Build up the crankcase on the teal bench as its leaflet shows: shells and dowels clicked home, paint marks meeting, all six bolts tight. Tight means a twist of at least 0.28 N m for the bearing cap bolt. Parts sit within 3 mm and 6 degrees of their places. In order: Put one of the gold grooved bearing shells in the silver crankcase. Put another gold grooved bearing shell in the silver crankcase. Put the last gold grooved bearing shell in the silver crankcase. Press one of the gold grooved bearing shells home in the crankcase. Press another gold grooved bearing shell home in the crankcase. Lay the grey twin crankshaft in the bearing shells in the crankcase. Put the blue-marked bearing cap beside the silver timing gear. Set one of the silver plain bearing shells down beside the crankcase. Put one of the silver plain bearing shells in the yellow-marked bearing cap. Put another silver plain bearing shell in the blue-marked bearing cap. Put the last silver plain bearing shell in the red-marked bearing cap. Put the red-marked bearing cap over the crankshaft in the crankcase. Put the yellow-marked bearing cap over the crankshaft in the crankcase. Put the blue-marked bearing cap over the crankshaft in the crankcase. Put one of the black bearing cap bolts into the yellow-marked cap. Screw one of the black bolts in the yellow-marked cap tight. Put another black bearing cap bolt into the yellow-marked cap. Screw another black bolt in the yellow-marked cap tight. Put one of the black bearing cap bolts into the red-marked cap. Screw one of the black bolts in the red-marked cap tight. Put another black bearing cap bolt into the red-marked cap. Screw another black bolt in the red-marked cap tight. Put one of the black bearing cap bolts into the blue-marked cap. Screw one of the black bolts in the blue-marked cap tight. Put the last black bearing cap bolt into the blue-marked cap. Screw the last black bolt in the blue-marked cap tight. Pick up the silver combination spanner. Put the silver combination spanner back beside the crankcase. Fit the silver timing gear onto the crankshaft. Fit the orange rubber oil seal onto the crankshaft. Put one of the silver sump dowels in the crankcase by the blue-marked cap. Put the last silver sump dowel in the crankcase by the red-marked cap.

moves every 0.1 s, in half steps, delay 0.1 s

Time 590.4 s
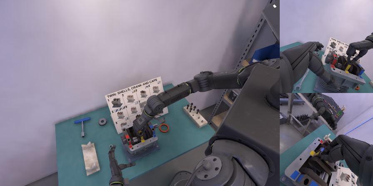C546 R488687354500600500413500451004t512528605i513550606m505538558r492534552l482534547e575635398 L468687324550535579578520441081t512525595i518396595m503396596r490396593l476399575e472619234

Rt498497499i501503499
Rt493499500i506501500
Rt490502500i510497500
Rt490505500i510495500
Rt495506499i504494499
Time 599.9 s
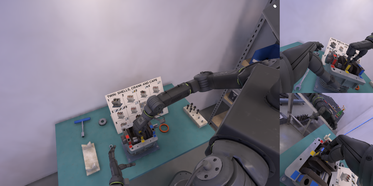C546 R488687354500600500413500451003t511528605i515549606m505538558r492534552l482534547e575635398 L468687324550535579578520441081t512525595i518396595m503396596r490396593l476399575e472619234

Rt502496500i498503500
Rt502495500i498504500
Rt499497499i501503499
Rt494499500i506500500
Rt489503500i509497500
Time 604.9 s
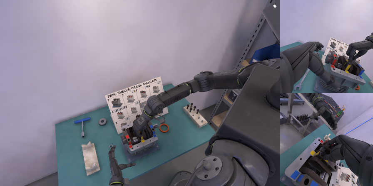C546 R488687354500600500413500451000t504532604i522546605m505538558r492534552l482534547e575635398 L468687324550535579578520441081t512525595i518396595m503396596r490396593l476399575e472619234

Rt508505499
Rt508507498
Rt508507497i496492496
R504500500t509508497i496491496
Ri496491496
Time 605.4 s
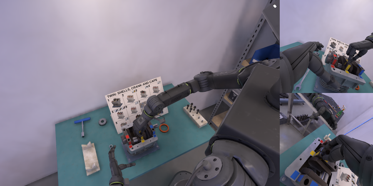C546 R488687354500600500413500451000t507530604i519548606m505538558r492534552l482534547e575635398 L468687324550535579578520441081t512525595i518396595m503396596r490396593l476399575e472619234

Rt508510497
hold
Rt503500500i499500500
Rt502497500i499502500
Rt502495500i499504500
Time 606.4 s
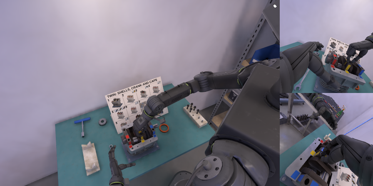C546 R489687354500600500413500451009t510524605i516553606m505538558r492534552l482534547e575635398 L468687324550535579578520441081t512525595i518396595m503396596r490396593l476399575e472619234

Rt501508499i500493498
Rt506510499i495490498
Rt508510498i494490497
Rt509506500i496493498
Rt509506499
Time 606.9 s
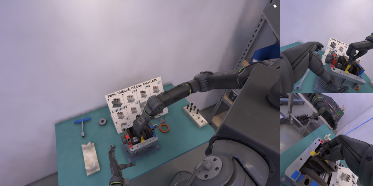C546 R489687354500600500413500451000t504532604i521546606m505538558r492534552l482534547e575635398 L468687324550535579578520441081t512525595i518396595m503396596r490396593l476399575e472619234

Ri497493497
Rt509507498
Rt509508497i497492496
Ri497491496
Rt508510496i497490496
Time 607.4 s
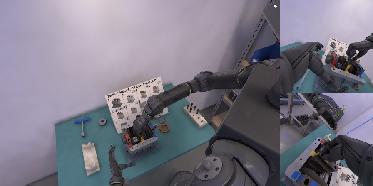C546 R488687354500600500413500451001t508529605i518549606m505538558r492534552l482534547e575635398 L468687324550535579578520441081t512525595i518396595m503396596r490396593l476399575e472619234

hold
hold
Rt502499500i499501500
Rt502496500i499504500
Rt501496500i499504500
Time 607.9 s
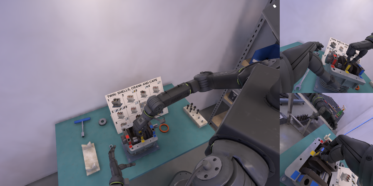C546 R488687354500600500413500451003t512528605i514550606m505538558r492534552l482534547e575635398 L468687324550535579578520441081t512525595i518396595m503396596r490396593l476399575e472619234

Rt497497500i503502500
Rt491500500i507499500
Rt489504500i510496500
Rt492506500i508495500
Rt498507500i502494499
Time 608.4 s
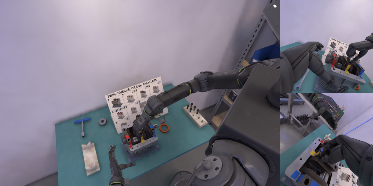C546 R489687354500600500413500451007t506525605i520552606m505538558r492534552l482534547e575635398 L468687324550535579578520441081t512525595i518396595m503396596r490396593l476399575e472619234

Rt505509499i497491498
Rt508510498i495489497
Rt509506499i496492498
Ri496493497
Rt509506499
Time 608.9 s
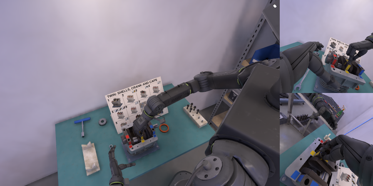C546 R489687354500600500413500451000t504531604i522546606m505538558r492534552l482534547e575635398 L468687324550535579578520441081t512525595i518396595m503396596r490396593l476399575e472619234

Rt508507498i496492496
Rt508508497
Rt508509497i496491496
Rt508509497
Rt508510497
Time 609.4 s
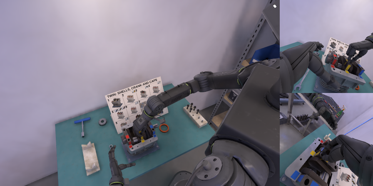C546 R488687354500600500413500451002t508529605i517549606m505538558r492534552l482534547e575635398 L468687324550535579578520441081t512525595i518396595m503396596r490396593l476399575e473619234

hold
Rt503500500i499500500
Rt502497500i498503500
Rt502496500i499504500
Rt498497499i501503499
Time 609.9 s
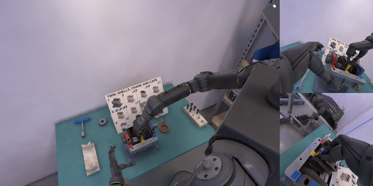C546 R488687354500600500413500451005t513526605i513551606m505538558r492534552l482534547e575635398 L468687324550535579578520441081t512525595i518396595m503396596r490396593l476399575e472619234

Rt493499500i506500500
Rt489502500i509497500
Rt490505500i509495500
Rt496507499i505494499
Rt502508499i499492499
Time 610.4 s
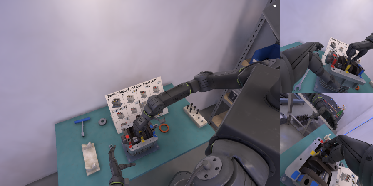C546 R489687354500600500413500451006t503526605i522551606m505538558r492534552l482534547e575635398 L468687324550535579578520441081t512525595i518396595m503396596r490396593l476399575e472619234

Rt507510499i495490498
Rt508509499i495490497
Rt509506499i496493497
R502500502
Rt509506498i496493497
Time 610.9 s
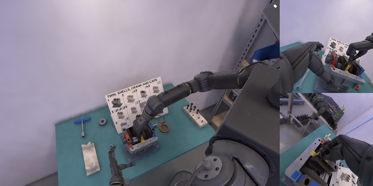C546 R489687354500600500413500451000t504531605i521546606m505538558r492534552l482534547e575635398 L468687324550535579578520441081t512525595i518396595m503396596r490396593l476399575e472619234

Rt509507498
Rt508508497i496491496
Rt508509497
Ri497490496
Rt507511497
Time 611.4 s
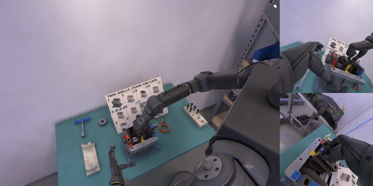C546 R488687354500600500413500451002t510528605i516549606m505538558r492534552l482534547e575635398 L468687324550535579578520441081t512525595i518396595m503396596r490396593l476399575e472619234

hold
Rt501498500i499502500
Rt501495500i500504500
Rt499496500i500504500
Rt495498500i504502500
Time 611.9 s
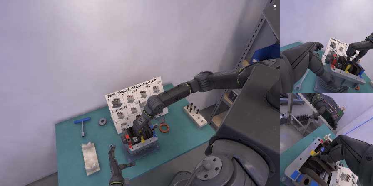C546 R488687354500600500413500451006t514526605i513552606m505538558r492534552l482534547e575635398 L468687324550535579578520441081t512525595i518396595m503396596r490396593l476399575e472619234

Rt490501500i508499500
Rt489504500i510496500
Rt493506499i507494499
Rt500508499i501493499
Rt506510499i496491498
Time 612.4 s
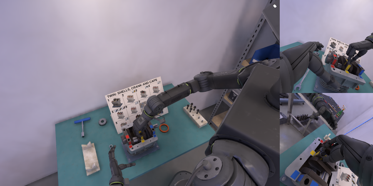C546 R488687354500600500413500451004t502527605i523550606m505538558r492534552l482534547e575635398 L468687324550535579578520441081t512525595i518396595m503396596r490396593l476399575e472619234

Rt508510498i494489497
Rt509506500i496492498
Rt509505499
Ri497492497
Rt508507497i496492496
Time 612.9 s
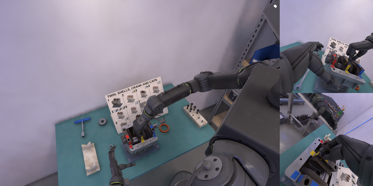C546 R488687354500600500413500451000t506531605i521547606m505538558r492534552l482534547e575635398 L468687324550535579578520441081t512525595i518396595m503396596r490396593l476399575e472619234

R504500500t508508497
Rt508508497i496491496
Rt508509497
hold
Rt506511497
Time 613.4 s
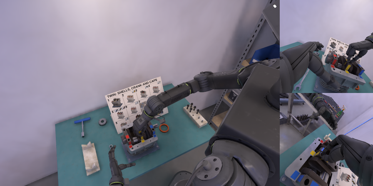C546 R488687354500600500413500451003t510528605i515549606m505538558r492534552l482534547e575635398 L468687324550535579578520441081t512525595i518396595m503396596r490396593l476399575e472619234

Rt503499500i499501500
Rt502496500i499504500
Rt502496500
Rt497497500i502502500
Rt493500500i507500500
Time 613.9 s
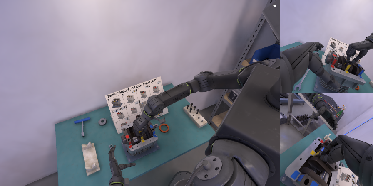C546 R489687354500600500413500451007t513525605i513553606m505538558r492534552l482534547e575635398 L468687324550535579578520441081t512525595i518396595m503396596r490396593l476399575e472619234

Rt489503500i510497500
Rt491505500i509495500
Rt496507499i503494499
Rt503509499i497491498
Rt508510498i495489497
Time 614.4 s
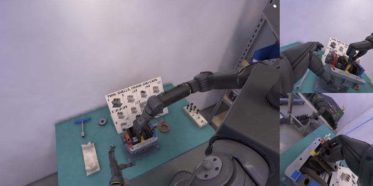C546 R488687354500600500413500451002t502528605i524549606m505538558r492534552l482534547e575635398 L468687324550535579578520441081t512525595i518396595m503396596r490396593l476399575e472619234

Rt509506500i495492498
Rt509505499
Rt509506499i496493497
Rt508507498
Rt508508497i497492496
